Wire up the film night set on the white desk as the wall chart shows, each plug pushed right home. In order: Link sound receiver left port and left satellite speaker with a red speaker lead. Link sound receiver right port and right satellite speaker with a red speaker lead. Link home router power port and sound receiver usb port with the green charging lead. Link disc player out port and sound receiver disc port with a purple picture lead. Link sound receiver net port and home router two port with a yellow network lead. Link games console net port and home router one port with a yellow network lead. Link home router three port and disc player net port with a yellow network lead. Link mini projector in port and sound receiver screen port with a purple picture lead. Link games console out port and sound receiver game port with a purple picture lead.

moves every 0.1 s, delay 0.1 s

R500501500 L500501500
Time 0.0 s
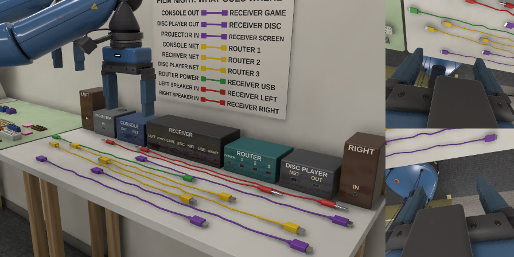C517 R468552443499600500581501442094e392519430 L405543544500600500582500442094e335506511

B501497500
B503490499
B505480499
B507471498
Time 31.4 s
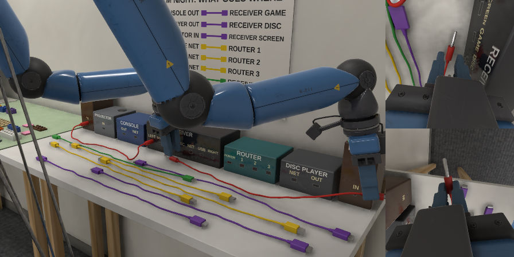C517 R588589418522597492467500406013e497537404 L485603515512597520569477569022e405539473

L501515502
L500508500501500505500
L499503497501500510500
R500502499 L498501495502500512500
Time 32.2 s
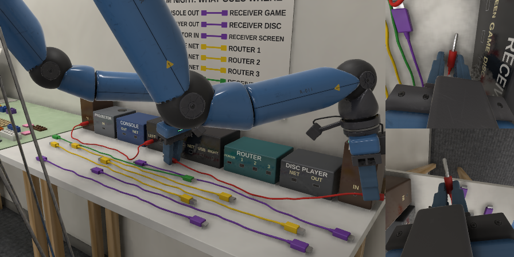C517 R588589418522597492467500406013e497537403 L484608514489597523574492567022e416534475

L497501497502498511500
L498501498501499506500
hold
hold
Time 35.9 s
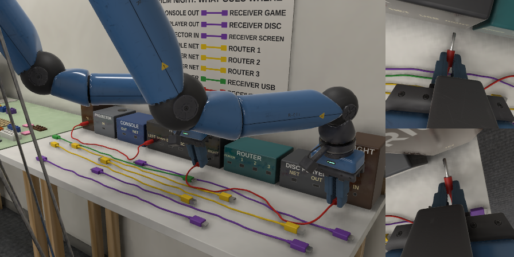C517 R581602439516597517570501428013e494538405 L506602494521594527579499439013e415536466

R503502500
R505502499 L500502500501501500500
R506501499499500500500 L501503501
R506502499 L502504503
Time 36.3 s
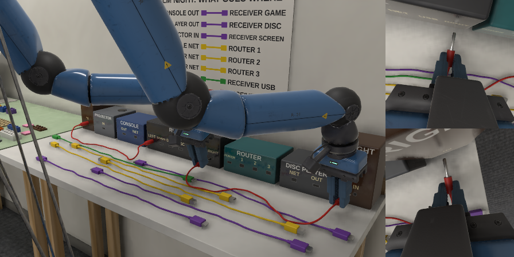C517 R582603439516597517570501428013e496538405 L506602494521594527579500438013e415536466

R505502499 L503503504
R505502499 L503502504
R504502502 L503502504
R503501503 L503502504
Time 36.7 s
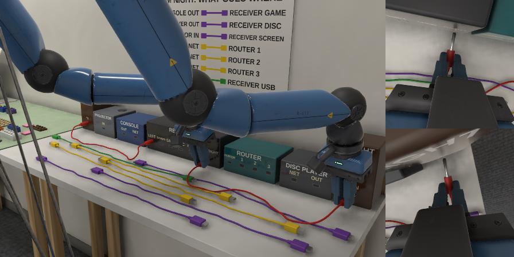C517 R585603439516597516570501428013e498536406 L507602495521594527579500438013e417535466

R503501503 L503502504
R504501504 L503502504
R504502505 L504502506
R505502505500499499500 L506502507
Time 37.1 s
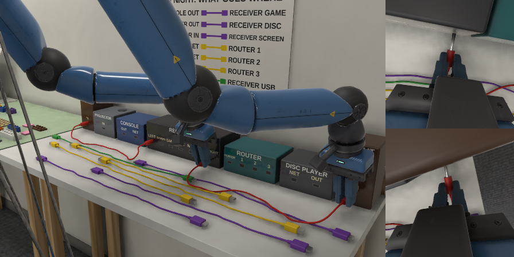C517 R586603440516597516570501428013e500535406 L508602496521594527579500438013e418534467

R506502505 L507502508
R506502506 L508502510
R506502507 L506503507
R507502507 L505503505
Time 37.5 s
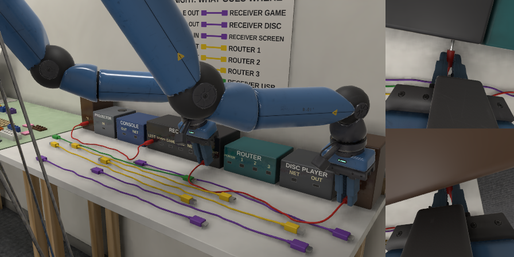C517 R587603441516598516570500429013e502534407 L510602499521594527579500438013e420532468

R508501508 L505503505
R510502510 L505503505
R511502511 L506503506
R511502512 L506503507
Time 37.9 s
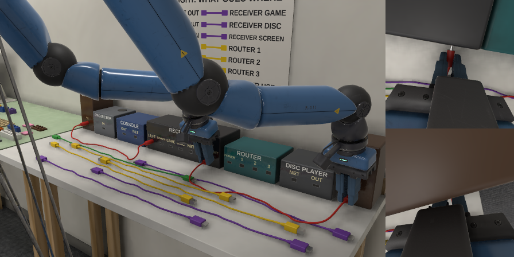C517 R588603442515598515571500429013e504533408 L510602500521594527579500438013e422531469

R512502512 L507503508
R502504502500500500500 L502503502500500500500 B500500500
R501503502501500499500
R500503502
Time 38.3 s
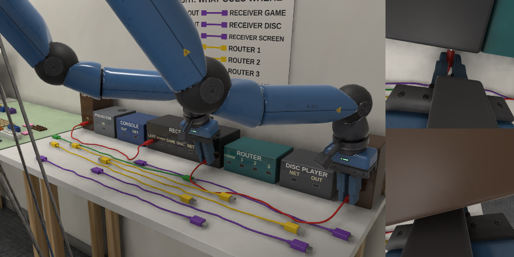C517 R588603442514598515571500430013e505532409 L511602500521594527579500438013e423531469

hold
hold
hold
hold
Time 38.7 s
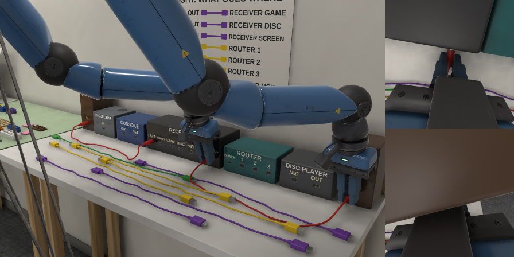C517 R588603442515598515571500430013e504533408 L511602500521594527579500438013e422531469

R501502503501501499500
R502502505502501499500 L501503501500500499500
R504501506
R505501507501501499500 L502503502
R507501509 L503503504
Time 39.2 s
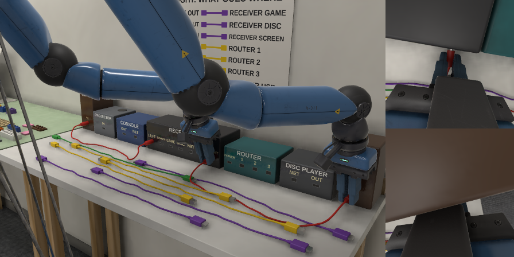C517 R588603442515598516571501429013e504533408 L511602500521594527579500439013e422531469

R509501510 L505503505
R510501511 L506503507
R512501513 L507503508
R513501514 L508503509
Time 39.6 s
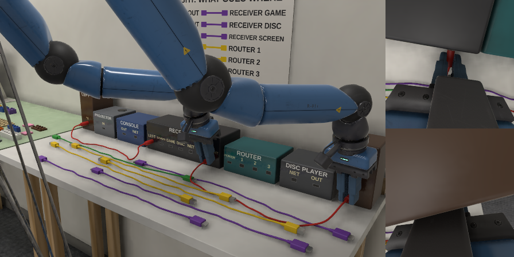C517 R588603442514598515571500429013e505531409 L511602501521594526579500438013e424530470

R502504502500500500500 L502504502500500500500 B500500500
hold
hold
hold
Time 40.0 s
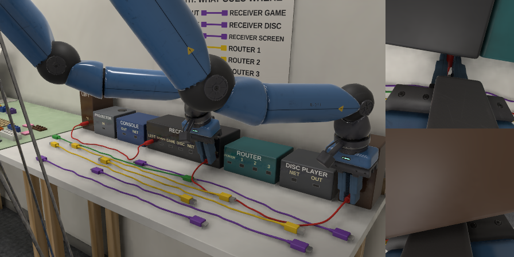C517 R589603443513598514572500430013e506531409 L512602501521594527579500439013e423530469

L500503501
hold
L500503501501500500500
hold
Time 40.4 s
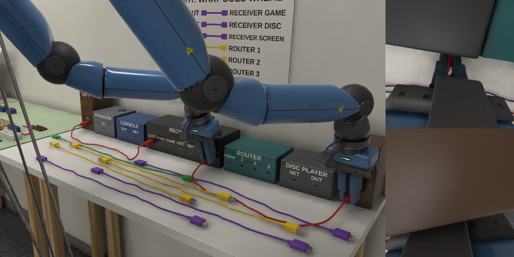C517 R589603443513598514572500430013e506531409 L512602501521594527579500439013e423530470

L500503500500500500514
L500503500500500500509
hold
hold
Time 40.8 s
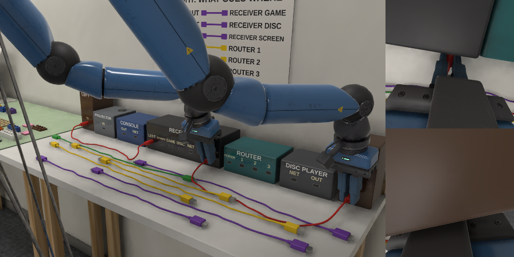C517 R589603443514598514572500430013e506531409 L512602501521594527579500439013e423530469

hold
hold
L499501499
L497501497
L497502495
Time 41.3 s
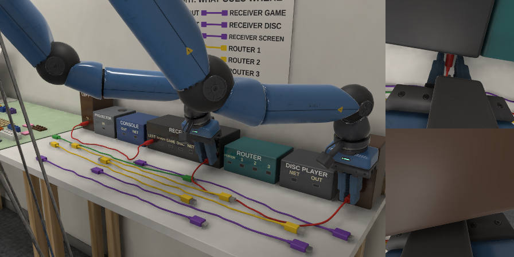C517 R589603443514598514572500430013e505531409 L511602501521594527579500438022e423531469

hold
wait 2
L500502500500500500478
hold
hold
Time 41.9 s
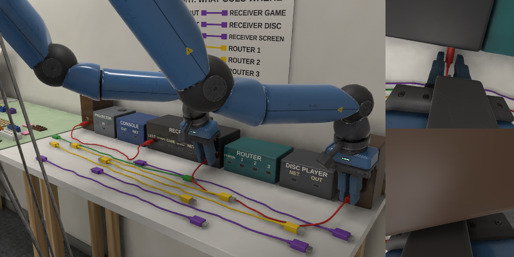C517 R589603443514598515572500430013e505531409 L511602500521594527579500438022e422531469

hold
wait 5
R499504500500502500514
R499504500500502500508
hold
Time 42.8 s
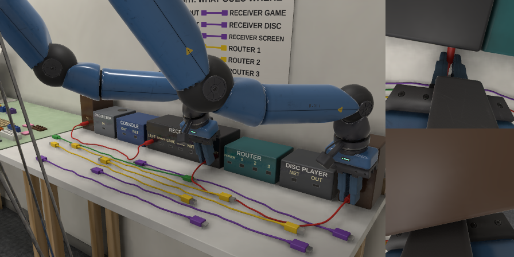C517 R589603443514598515572500430013e505531409 L511602500521594527579500438013e422532469

hold
R499502499
R497501497
R495502496
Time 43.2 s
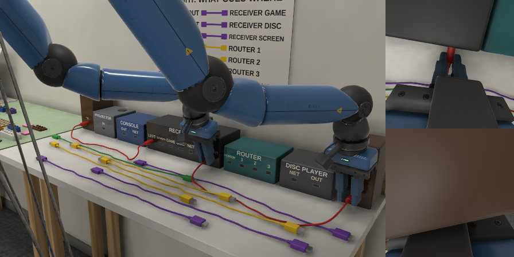C517 R589603443514598514571500430021e505532409 L511602500521594527579500439013e422532468

R496502497
hold
hold
R500502500500500500479
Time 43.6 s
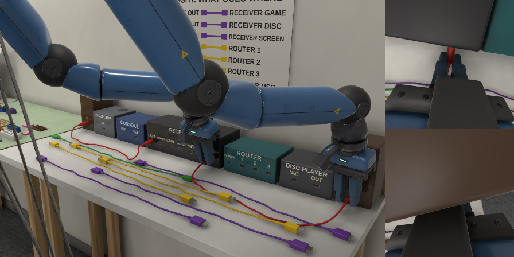C517 R588603441514598514571500429021e503533408 L511602500521594527579500439013e422532469

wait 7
L500502500
hold
hold
hold
R501502501
R503501502
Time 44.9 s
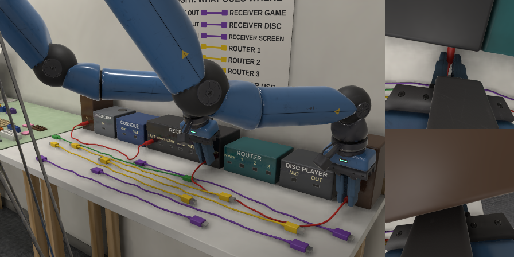C517 R588603441514598514571500430013e503533408 L511602500521594527579500439013e422532469

R504501504
R505501505
R507501507 L501502500
R509502508 L502502502
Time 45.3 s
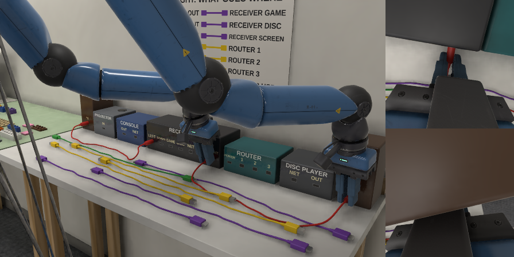C517 R587603441513598514571500430013e504532408 L511602500521594527579500438013e422531469

R510502509 L503502503
R511502510 L504503504
R502503502500500500500 L502503502500500500500 B500500500
hold
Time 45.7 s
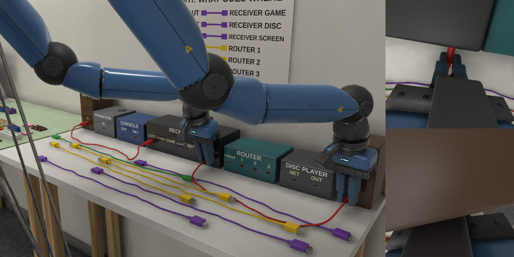C517 R588603441512598513571501430013e506531409 L511602500521594527579500438013e423531469

hold
R501503502
hold
hold
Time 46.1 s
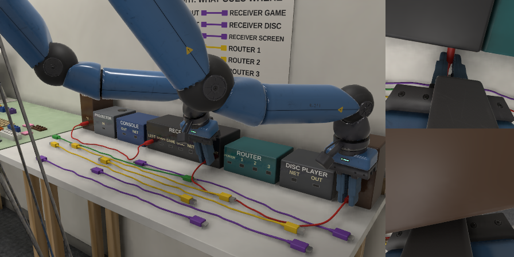C517 R588603441512599513572501431013e506531409 L511602500521594527579500438013e422531469

hold
R502503503
R503503504
R505503506 L501502502
R506503507
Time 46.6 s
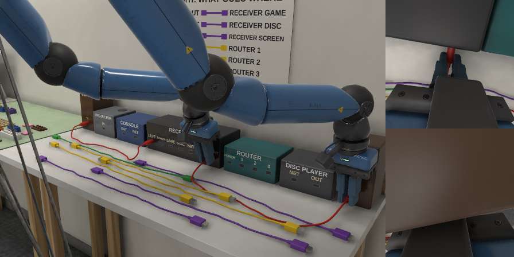C517 R588603441511599513572501431013e506531409 L511602500521594527579500438013e422531469

R508503508 L502502503
R509503509 L504502504
R510503510 L505502505
R512503511 L506502507
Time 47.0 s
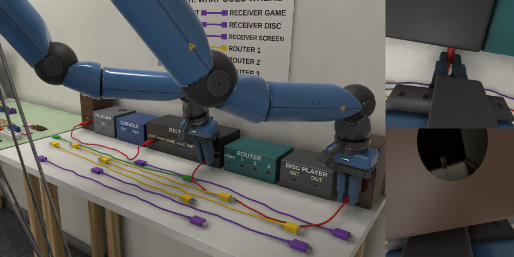C517 R588603442510599512572501431013e508530410 L511602500521594527579500438013e423531469

R513503512 L507502509
R513503512 L508502510
R512502511
R502504502500500500500 L502504502500500500500
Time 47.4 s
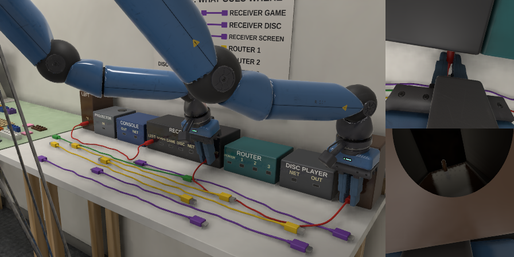C517 R589604442509599511572501431013e509528411 L511602501520594526579500438013e424530470

L502503503501500499500
hold
R503504505500501500500
hold
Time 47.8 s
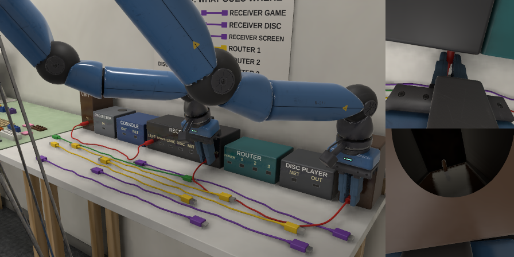C517 R589604442509599511573501432013e509529410 L511602501520594526579500438013e423530469

hold
R501503502500500500500
hold
hold
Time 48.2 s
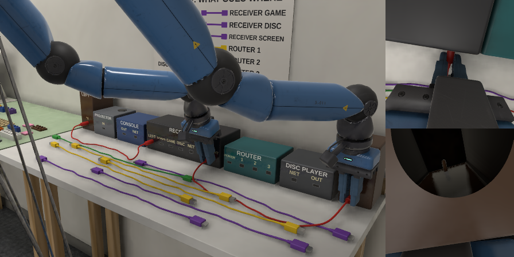C517 R589604442509599511574501432013e509529410 L511602501520594526579500438013e423530469

R501503502
hold
R501502501500500500500
hold
hold
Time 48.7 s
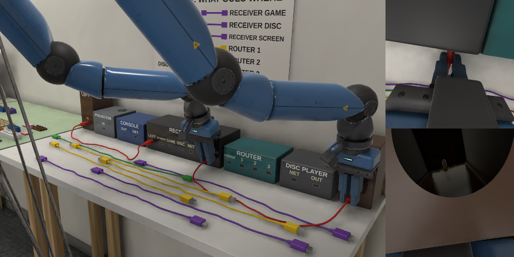C517 R589604442509599511574501433013e509529410 L511602501520594526579500438013e423530469

R500502501
R500502501500501500515
R500502501500501500511
hold
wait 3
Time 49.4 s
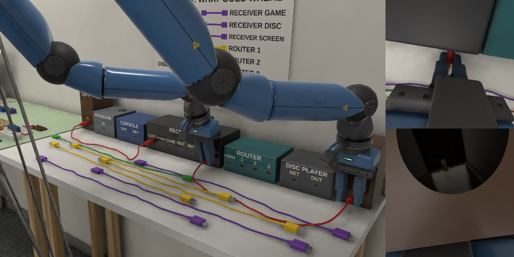C517 R589604442509599511574501432024e509529410 L511602501520594526579500438013e423530469

R501503501501500499500
R502503501503499497500
R502503500504499496500
R502503500506497495500
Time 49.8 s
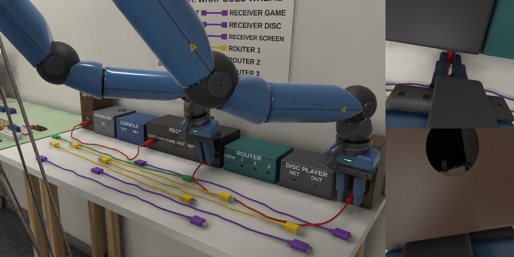C517 R589604442512598514574501433024e507530409 L511602501520594526579500438013e423530469

R501502500507496494500
R501501500506496495500
R501501500504496496500
R501501500502498498500
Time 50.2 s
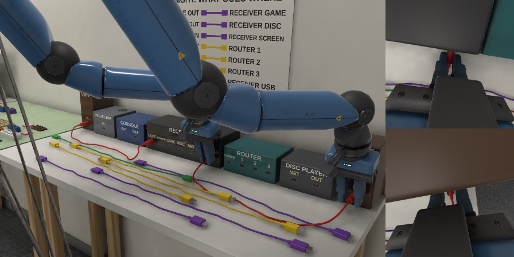C517 R590603442518595524578501437024e503533406 L511602501520594526579500438013e423530469

R500502501
hold
R501503501500500500476
hold
hold
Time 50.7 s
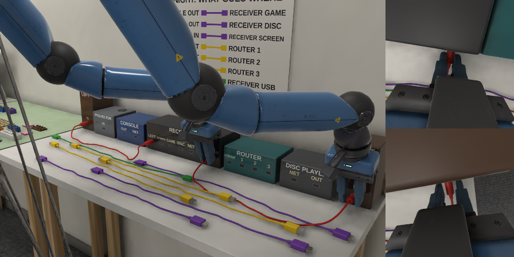C517 R590603442519595525579501438024e502534405 L511602501520594526579500438013e423530469

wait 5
R501503502
hold
hold
R502503502
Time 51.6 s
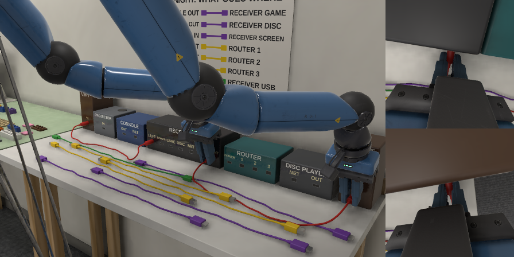C517 R590603442519595525579501438013e502534405 L511602501520594526579500438013e423530469

R504503504
R505503505
R505503506
R506503507
